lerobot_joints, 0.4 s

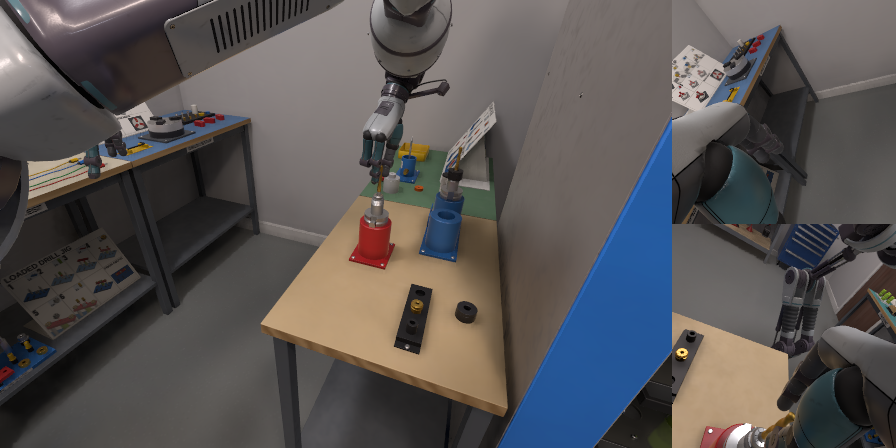R joints -8 121 -8 70 -30 97 24, 497 -737 242, -1 0 -100, -64 77 0, 11, tips 22 35 155, 24 82 158, 8 52 98. L joints 132 19 -101 122 64 -85 106, 590 -117 272, 0 0 -100, -100 0 0, 119, tips 21 13 152, 30 -130 154, 6 -130 154. Torso joints 459. Base. Camera -214 -481 538, 84 -18 -51, -20 -98 2
{"right_j1.pos": -8.2, "right_j2.pos": 120.8, "right_j3.pos": -7.6, "right_j4.pos": 69.9, "right_j5.pos": -30.4, "right_j6.pos": 97.0, "right_j7.pos": 23.5, "right_grip.pos": 10, "right_thumb_x.pos": 22.1, "right_thumb_y.pos": 35.4, "right_thumb_z.pos": 155.0, "right_index_x.pos": 24.3, "right_index_y.pos": 82.1, "right_index_z.pos": 157.6, "right_middle_x.pos": 8.1, "right_middle_y.pos": 52.1, "right_middle_z.pos": 98.3, "left_j1.pos": 132.0, "left_j2.pos": 19.2, "left_j3.pos": -101.5, "left_j4.pos": 121.8, "left_j5.pos": 64.1, "left_j6.pos": -85.3, "left_j7.pos": 105.7, "left_grip.pos": 100, "left_thumb_x.pos": 21.4, "left_thumb_y.pos": 13.5, "left_thumb_z.pos": 151.9, "left_index_x.pos": 29.9, "left_index_y.pos": -129.6, "left_index_z.pos": 153.6, "left_middle_x.pos": 5.8, "left_middle_y.pos": -130.1, "left_middle_z.pos": 154.5, "t1.pos": 458.7, "forward.pos": 0.0, "left.pos": 0.0, "turn_left.pos": 0.0}

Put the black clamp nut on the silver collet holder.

{"right_j1.pos": -8.2, "right_j2.pos": 120.8, "right_j3.pos": -7.6, "right_j4.pos": 69.9, "right_j5.pos": -30.4, "right_j6.pos": 97.0, "right_j7.pos": 23.5, "right_grip.pos": 100, "right_thumb_x.pos": 21.6, "right_thumb_y.pos": -13.2, "right_thumb_z.pos": 152.1, "right_index_x.pos": 33.8, "right_index_y.pos": 129.9, "right_index_z.pos": 153.8, "right_middle_x.pos": 9.1, "right_middle_y.pos": 128.7, "right_middle_z.pos": 155.1, "left_j1.pos": 132.0, "left_j2.pos": 19.2, "left_j3.pos": -101.5, "left_j4.pos": 121.8, "left_j5.pos": 64.1, "left_j6.pos": -85.4, "left_j7.pos": 105.7, "left_grip.pos": 100, "left_thumb_x.pos": 21.4, "left_thumb_y.pos": 13.5, "left_thumb_z.pos": 151.9, "left_index_x.pos": 29.9, "left_index_y.pos": -129.6, "left_index_z.pos": 153.6, "left_middle_x.pos": 5.8, "left_middle_y.pos": -130.1, "left_middle_z.pos": 154.5, "t1.pos": 458.7, "forward.pos": 0.0, "left.pos": 0.0, "turn_left.pos": 0.0}
